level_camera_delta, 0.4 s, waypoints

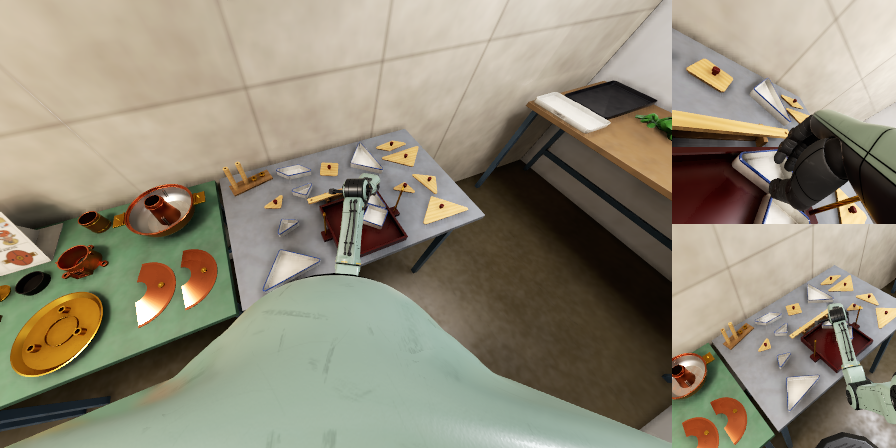R 128 743 609, 18 98 10, 34 -16 93, 22, tips 20 35 149, 31 76 150, 8 77 150, -13 49 80. Base. Camera 1646, 0 84 54, 100 0 0

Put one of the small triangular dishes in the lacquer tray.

R492395498489498520500t500499500i500501500m500500500r500499499
